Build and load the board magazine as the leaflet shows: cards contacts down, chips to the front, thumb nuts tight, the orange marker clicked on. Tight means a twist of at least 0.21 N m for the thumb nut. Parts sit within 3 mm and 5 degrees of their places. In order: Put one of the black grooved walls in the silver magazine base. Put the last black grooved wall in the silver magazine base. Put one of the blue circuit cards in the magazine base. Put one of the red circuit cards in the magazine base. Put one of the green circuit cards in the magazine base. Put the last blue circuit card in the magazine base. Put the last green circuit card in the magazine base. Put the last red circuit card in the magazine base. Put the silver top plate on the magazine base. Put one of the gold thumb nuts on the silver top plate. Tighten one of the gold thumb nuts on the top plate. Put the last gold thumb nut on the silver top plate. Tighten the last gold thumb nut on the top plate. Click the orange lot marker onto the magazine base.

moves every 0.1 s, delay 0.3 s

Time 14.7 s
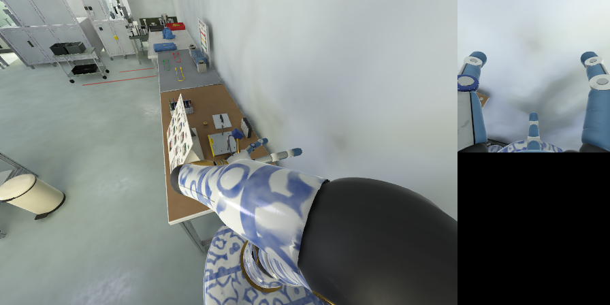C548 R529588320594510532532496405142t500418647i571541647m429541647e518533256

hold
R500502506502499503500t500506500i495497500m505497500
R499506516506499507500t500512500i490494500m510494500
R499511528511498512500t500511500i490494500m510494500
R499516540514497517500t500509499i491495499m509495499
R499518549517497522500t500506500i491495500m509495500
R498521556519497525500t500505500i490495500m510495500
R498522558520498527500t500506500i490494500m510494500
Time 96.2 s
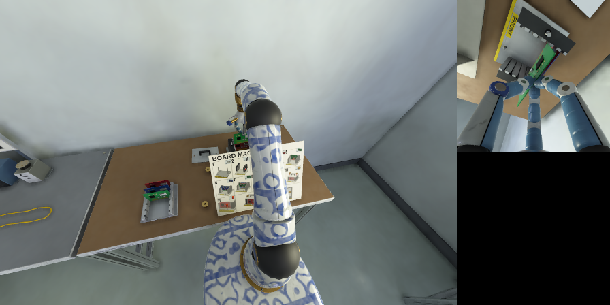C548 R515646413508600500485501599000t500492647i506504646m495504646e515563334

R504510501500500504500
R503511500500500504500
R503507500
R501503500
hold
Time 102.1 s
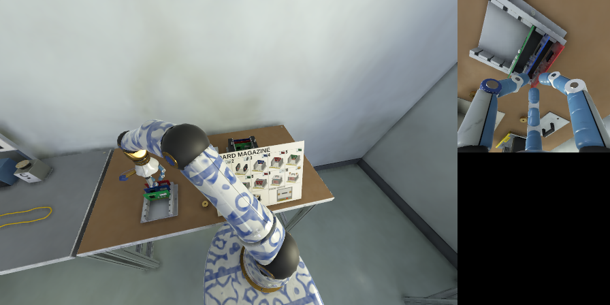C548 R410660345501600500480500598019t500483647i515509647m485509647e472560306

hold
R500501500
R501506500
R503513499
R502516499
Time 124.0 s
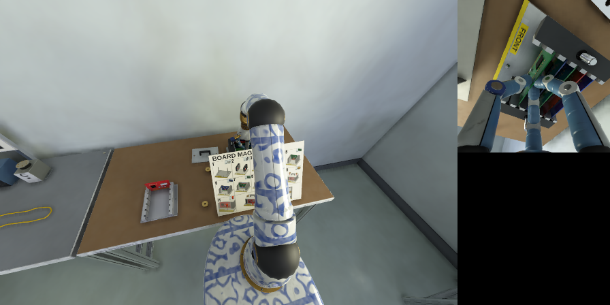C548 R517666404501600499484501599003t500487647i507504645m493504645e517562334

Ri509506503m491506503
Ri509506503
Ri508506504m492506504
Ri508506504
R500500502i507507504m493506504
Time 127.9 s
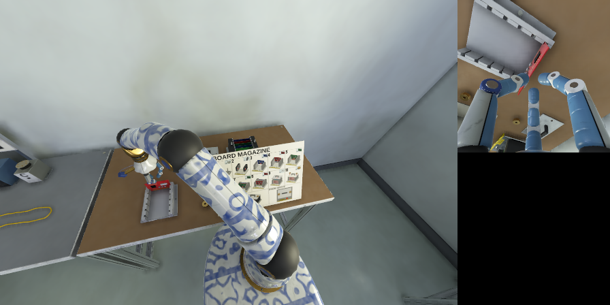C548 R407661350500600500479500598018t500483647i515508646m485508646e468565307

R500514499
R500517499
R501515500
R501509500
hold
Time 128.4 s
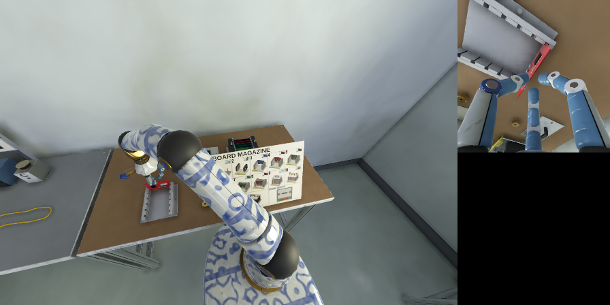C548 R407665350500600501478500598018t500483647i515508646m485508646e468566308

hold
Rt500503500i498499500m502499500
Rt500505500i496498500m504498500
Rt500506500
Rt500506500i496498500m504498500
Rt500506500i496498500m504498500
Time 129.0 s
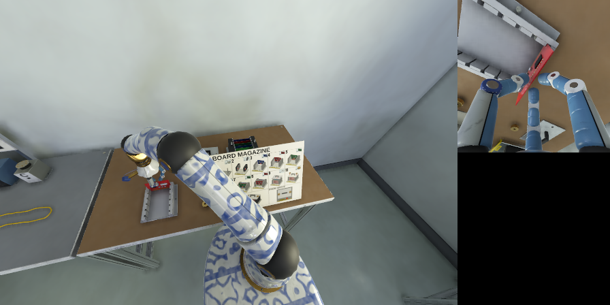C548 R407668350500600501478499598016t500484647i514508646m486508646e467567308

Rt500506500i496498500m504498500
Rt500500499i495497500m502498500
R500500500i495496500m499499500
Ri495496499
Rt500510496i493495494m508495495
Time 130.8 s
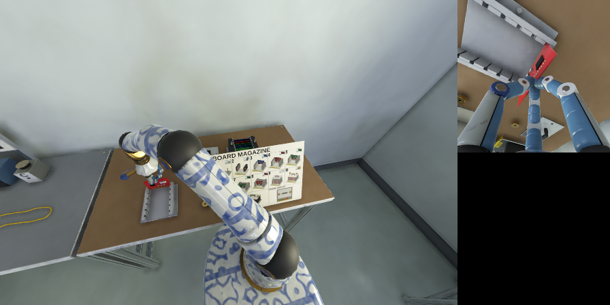C548 R407663350500600501478499598000t500493646i505505646m494505645e468565307

R532469515500501499500
R550482523
R560491527500501498500
R562494528
R562496529500501498500
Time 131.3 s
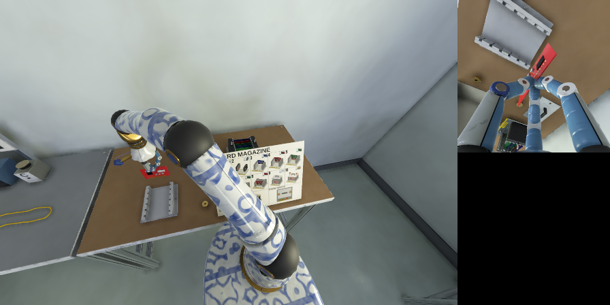C548 R414642353500600501479499598000t500493646i505505646m494505645e476556305

R562497529
R562497529500501498500
R562497528500501498500
R562496528500501498500
R561496528500501498500t501518490i485487488m517488488
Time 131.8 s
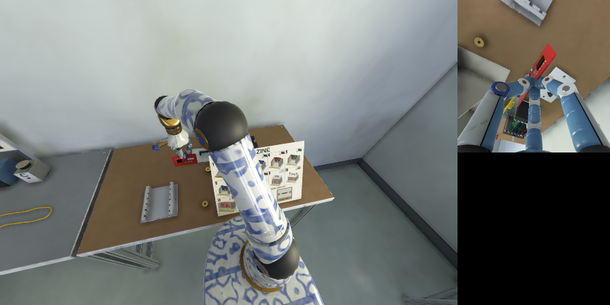C548 R446639368502600501480499598000t500493646i505505646m494505645e492547306

R561495529501501498500
R562495529501501498500
R562495528t501517489
R561497527500501499500t501518489
R556499526501501499500t501518489
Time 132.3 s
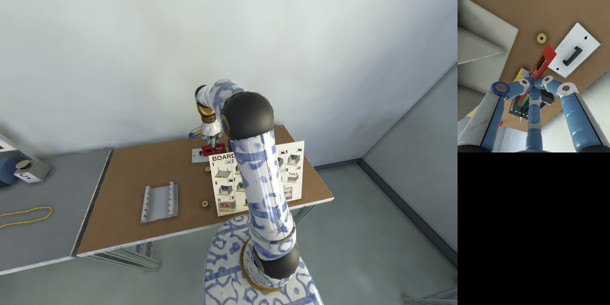C548 R479637383504600501482500598000t500493647i505505646m494505646e504545310

R549502523501501498500t501517489
R538505517t501518489
R526507512t501518489
R513505506t501518489
Rt502518489
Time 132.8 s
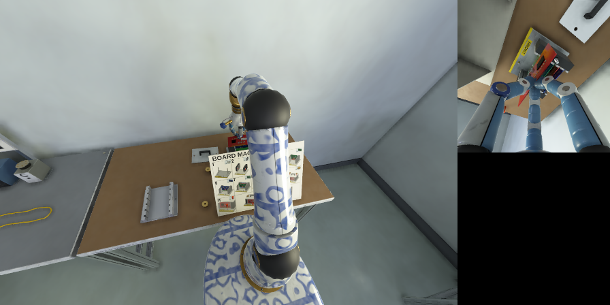C548 R510636397506600502484499599000t500494646i505505646m494505646e513548318

Rt502518489
Rt502518489i486487489
Rt502518489
Rt502518489
R501504499t500516490i482487486m518488487
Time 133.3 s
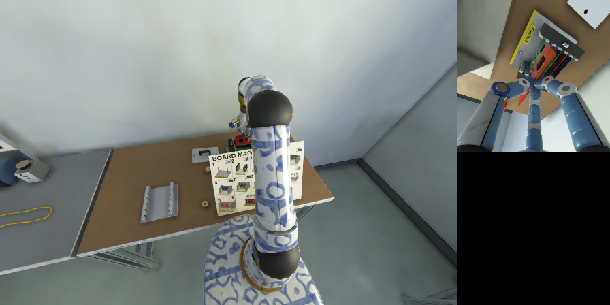C548 R517638400507600502484499599000t500494646i505505646m494505646e515550321

R502511498498501500500
R502515498497501500500
R501513499
R501509499
R500507499
R499506500
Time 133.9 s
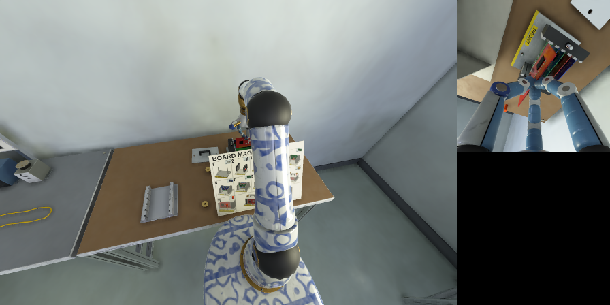C548 R518642399507600499485502599000t500493646i505505646m494505646e515552322

R498504500
R498503500
R498503499
R500505500500500501500
R502506500499500503500
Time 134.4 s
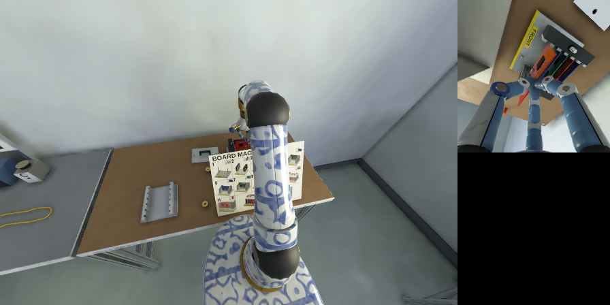C548 R517646399507600499485502599000t500493646i505505646m494505646e515552323

R503509501499500504500
R504511501500500504500
R503510500500500503500
hold
hold
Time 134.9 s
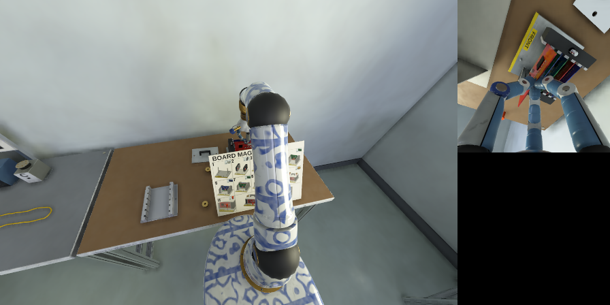C548 R517649399504600498484502599000t500493646i505505646m494505646e516554325

hold
R501508500
R501518501
R501525501
R500527500
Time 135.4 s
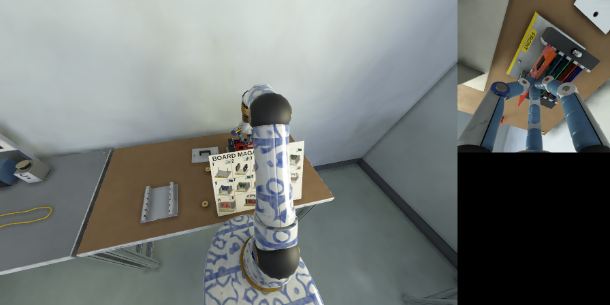C548 R518652399501600498484502599000t500493646i505505646m494505646e517554326

R500524500
R500518501
R501509500
hold
hold
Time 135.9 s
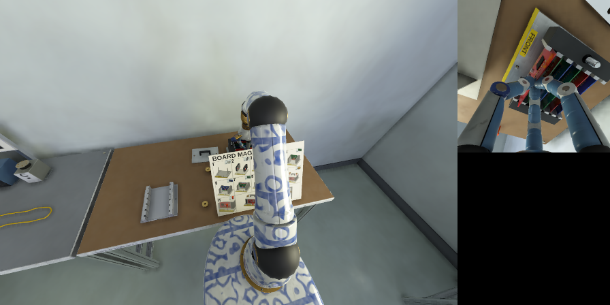C548 R518664399501600498484502599000t500493646i505505646m494505646e517559330

hold
Rt500509496i491494494m509494494
Rt500501500i499500500m501500500
Rt500499500i501500500m499500500
Rt500499499i501501500m499501500
R500501501t500499499i502501499m498501499
Rt500498499i502502500m497502500
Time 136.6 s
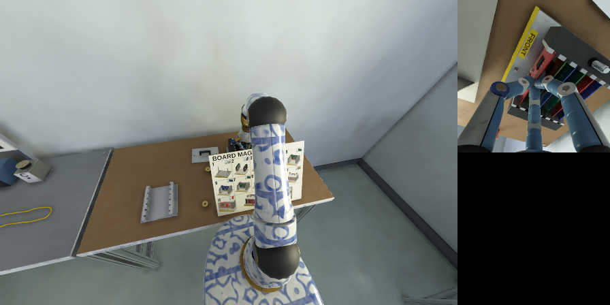C548 R518666399501600498484502599000t500492647i506505646m494505646e517559331

Rt500495499i506503500m493503500
Rt500494500i507504501m492504502
Rt500497500i508504501m490504502
Ri508504502m491505503
Ri508504503m491505503
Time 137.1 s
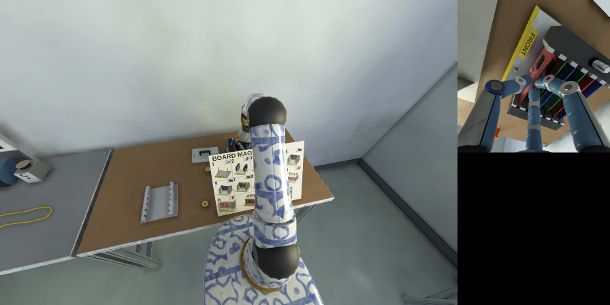C548 R518666399501600498484502599005t500487646i508505645m492506644e517559331

Rm492505503
Ri506504503m493505503
Rm494506504
Ri505504503
R500495501
R500484501i504504503
R494472502500500501500t500493500i509507501m490509501
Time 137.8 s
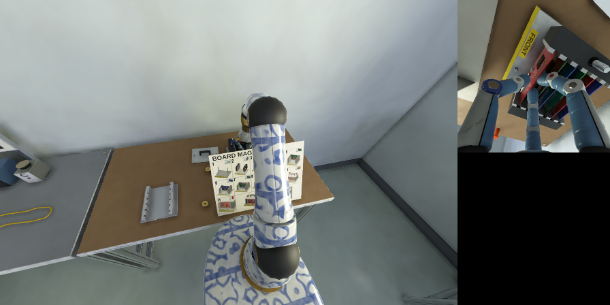C548 R518666399501600498484502599015t500485646i513506646m485507646e517559331

R483464503500500503500t500488500i509506499m488509499
R469465505500501504500t500483500i511506498m489506498
R457475509499501505500t500487500m494503498
R449487511499501505500t500492500m498500499
R447498513500502506500
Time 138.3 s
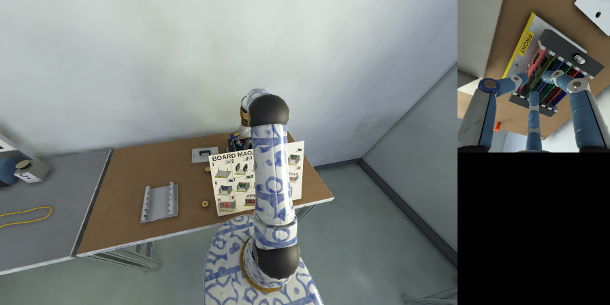C548 R515655400499600499484501599034t500479646i522513648m476515648e517556327

R447506513500502506500
R448511513500501506500
R448515511500501506500
R450517509500501505500
R458518507500501505500
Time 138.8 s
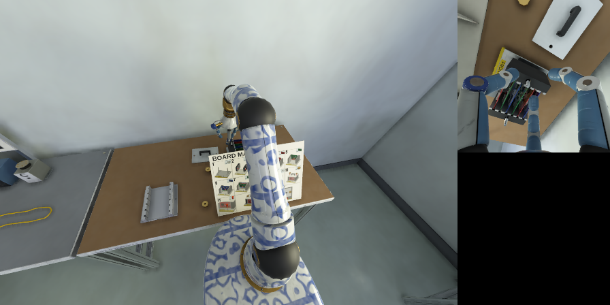C548 R489649406490600498487501599052t500466647i529517647m470517647e509560331

R470518505501501504500
R484513502501501503500
R494506500
hold
hold
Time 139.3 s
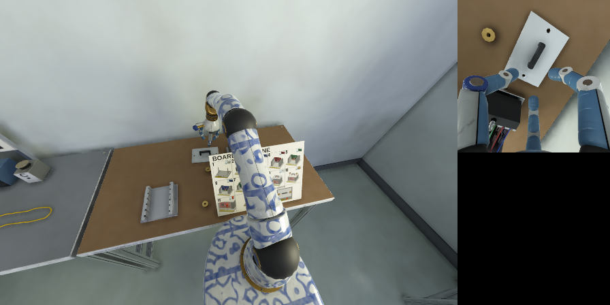C548 R466658410482598498489500599052t500466647i529517647m470517647e501572337

hold
R497510500500499500500
R493522500
R491532500500499500500
R491535499
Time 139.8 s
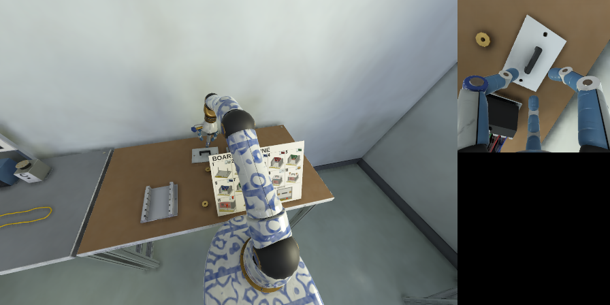C548 R464660410481598498490500599052t500466647i529517647m470517647e500573337

R492532499
R494525500
R498514500
hold
hold
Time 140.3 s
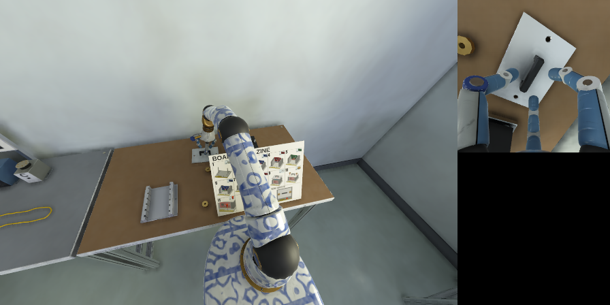C548 R460676410481598498488500599052t500466647i529517647m470517647e498581341

hold
R499501499
R498501498t500503500i498499500m502499500
Rt500505500i496498500m504498500
Rm504498500
Rt500505500i496498500m504498500
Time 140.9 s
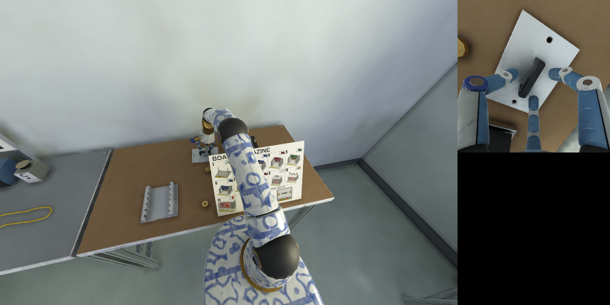C548 R460679410481598498488500599052t500466647i529517647m470517647e497582341

Rt500505500i496497500m504498500
Rt500505500i496497500m504498500
Rt500505500i496497500m504498500
Rt500505500i496498500m504498500
Rt500505500i496498500m504497500
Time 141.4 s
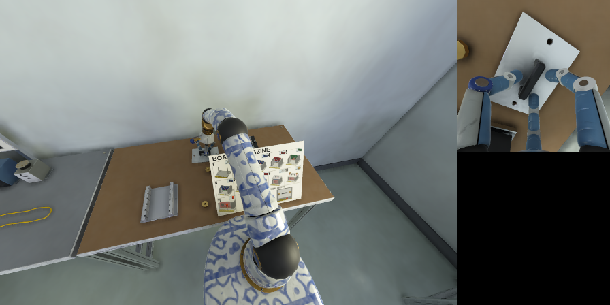C548 R459679409481598498488500599040t500473646i524514647m475515647e497582341

Rt500505500i496498500m504497500
Rt500505500i496498500m504497500
Rt500505500i496498500m504498500
Rt500499500i495497500m504498500
Ri495497500m501500500
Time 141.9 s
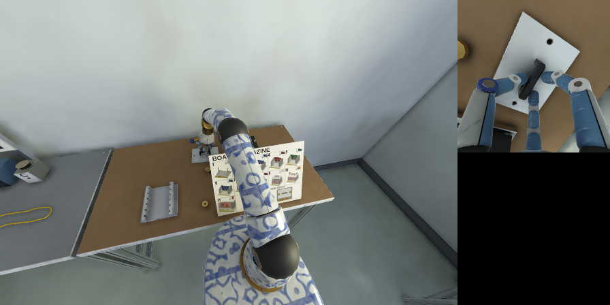C548 R459679409481598498488500599026t500481646i519511647m481511647e497582341

Ri495496500m499500500
Ri495496500
Ri494496499
Rt500501500i498498499m501499500
Rt500510496i489492493m511494495
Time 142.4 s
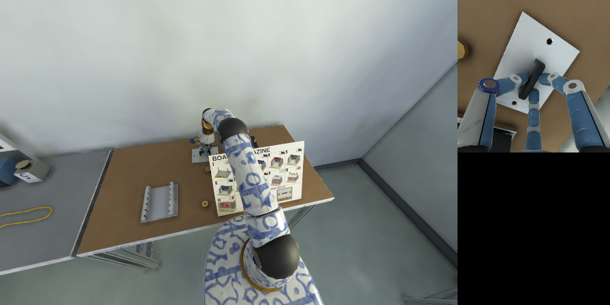C548 R459679409481598498488500599020t500480647i513509648m484510647e497582341

Rt500518492i481487486m521488488
Rt500522488i475483480m525486483
Rt500522488i482484484m516487488
Rt500523487i483483485
hold
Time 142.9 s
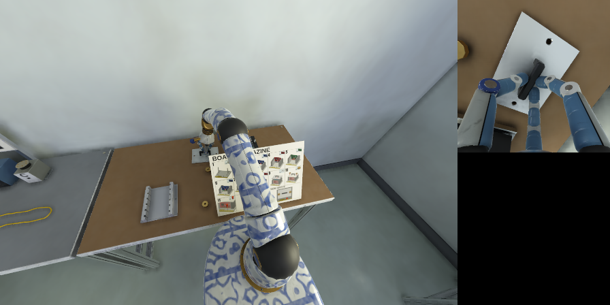C548 R459679409481598498488500599010t500482647i505507645m491507644e497582341

Rt500522488i484482485m513487490
R500497500
R500489500i485481485m512486490
R500478499
R503465499
R507456500t500523487i486480486m512486490
R514452501500499500500
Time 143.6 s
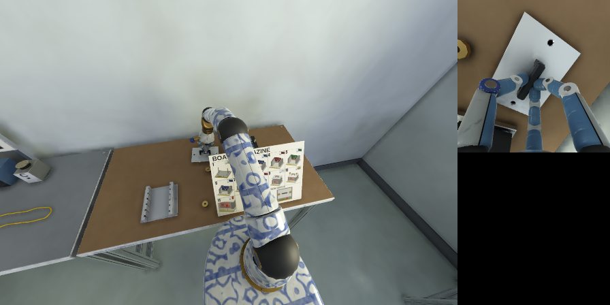C548 R459677409481598498488500599007t500482646i504506644m492506643e497582341

R521453501
R527456501499499500500i488480487m511486491
R533460503499498500500
R539468505
R545477506500499501500i489479486m510486491
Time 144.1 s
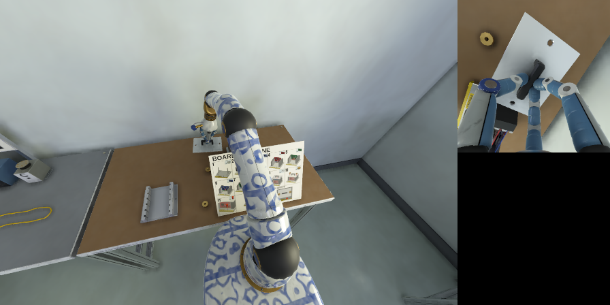C548 R466654410481598498488499599007t500482646i504506644m492506643e501571336

R549487507500499501500
R550493508
R547498508499499500500t500525486i490479487m509486492
R544500507
R536500506500499500500
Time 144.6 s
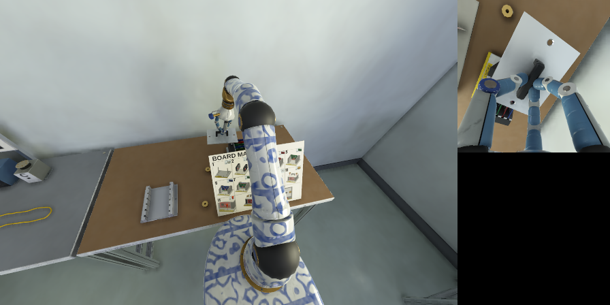C548 R488642413480598498485499599007t500481647i504505644m492505643e512565335

R526499504i491478488m508486493
R513499502
hold
Rt500525485m507486492
hold
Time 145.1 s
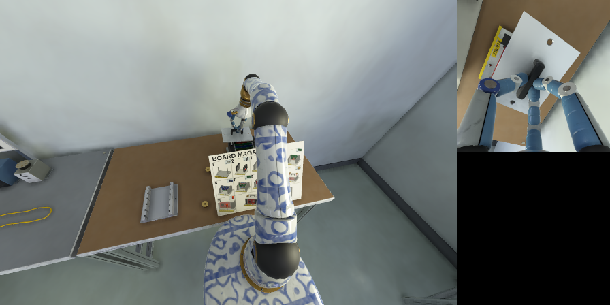C548 R507642416479598497484500599007t500481647i504505645m492505644e522567337

hold
Rt500526485i491480488m506486493
R504500498
R511502494
R518505491499499499500i492480489m505485493
R522509490
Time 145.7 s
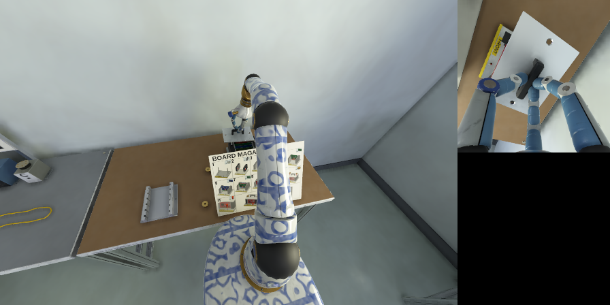C548 R507642416479598497484500599007t500481647i504505645m492505644e522567337

R518513492499499499500
R510515496
R503514499
R500512500
R500508500
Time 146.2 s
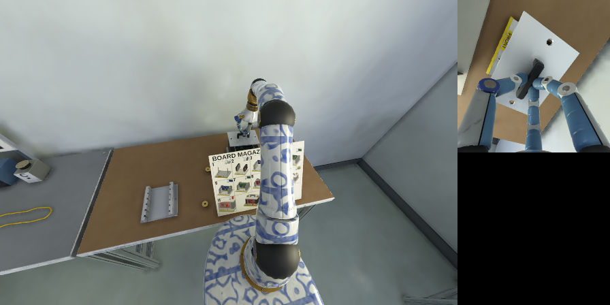C548 R516646412480598496483501598007t500481647i504505645m492504644e525565335

hold
Rt500527484m505485493
hold
hold
R500503500
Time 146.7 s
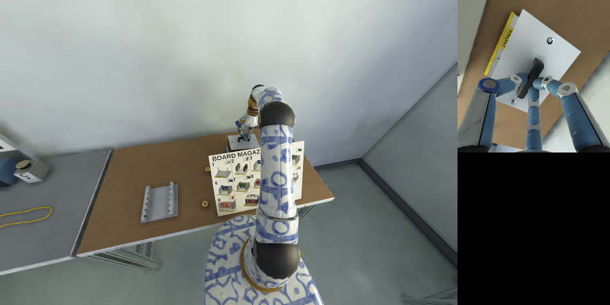C548 R516652412481598495482502598007t500481647i504504645m492504644e526566337

R500507500
R500509500
R500508500
R501504500
R501501500
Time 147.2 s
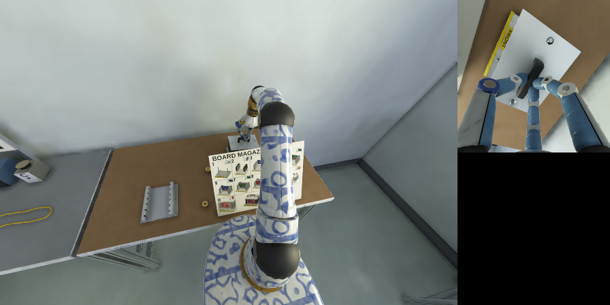C548 R516654412481598495482501598007t500481647i504504645m492505644e526567337

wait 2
R501502500t500515493i494493495m503494497
Rt500499500i499500500m501500500
Ri501500500m499500500
Rt500498500i502500500m498500500
Rt500499500m498500500
Rt500498500i502501500m497501500
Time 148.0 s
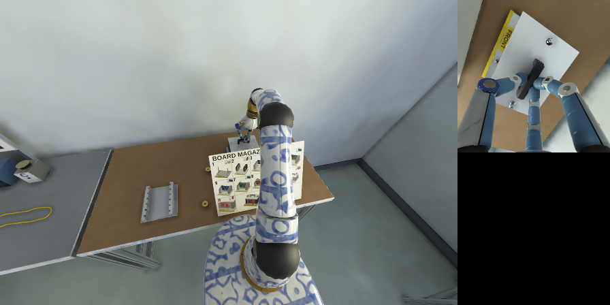C548 R516656412481598495482501598010t500479647i505506645m492506644e526567338

R500499500t500492499i514506500m489505501
Rt500488499i523511500m482509501
Rt500492500i519509501m486508502
Rt500498500i510505501
Rt500502500
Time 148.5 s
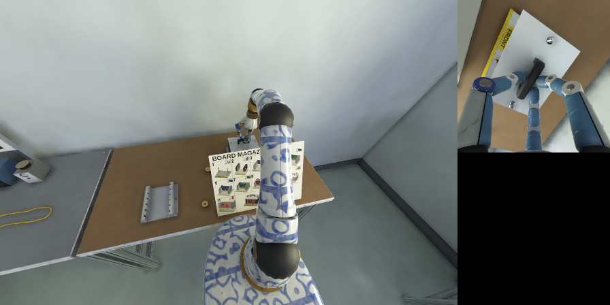C548 R516656412481598495482501598023t500473647i512509645m485509645e526567338

hold
Ri500499500
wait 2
R502490500
R503480500t500499500i501501500m498501500
R500473497501496499500
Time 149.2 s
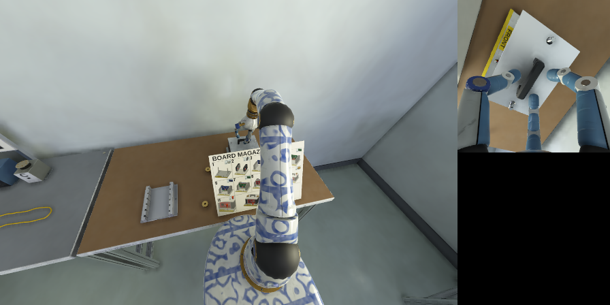C548 R516656412481598495482501598045t500469646i527515646m474515646e526567338

R493474493502491498500
R478483485503487498500t500499500
R466494478503485497500
R460504475503484496500
R458510475503484497500
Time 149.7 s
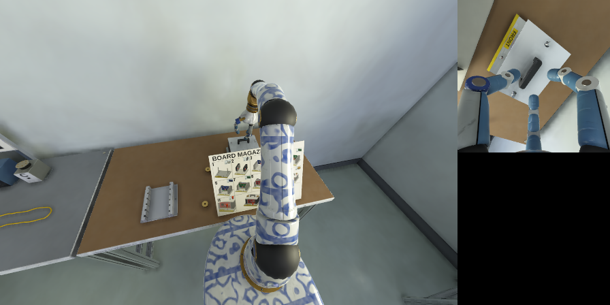C548 R515645410483598496474499597048t500469646i528516646m472516646e525563334

R459515475503484497500
R461519475502483496500
R461521475502484496500
R461522476502485497500
R462523476502485497500
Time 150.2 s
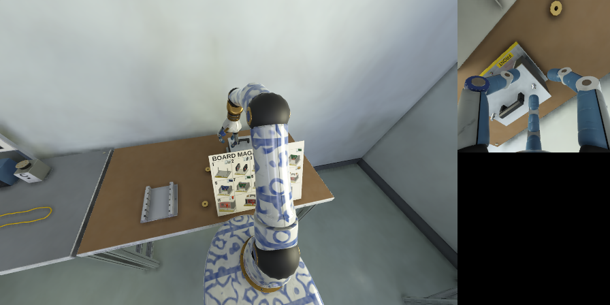C548 R494650397490599498447496585048t500468646i528516646m472516646e516554326

R463524476501486497500
R465524478501486497500
R469522481501487497500
R478519486501489497500
R487514492501492498500
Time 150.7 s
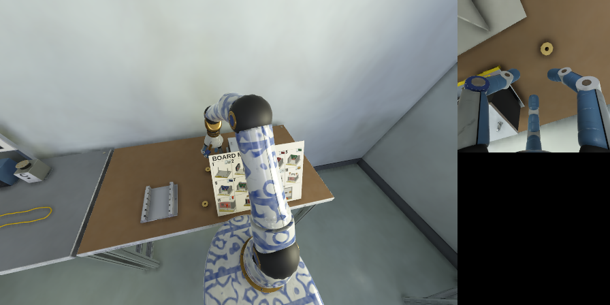C548 R474662384496600499425498566048t500468646i528516646m472516646e506554323

R495508496
R499503499500499500500
hold
hold
R500507500
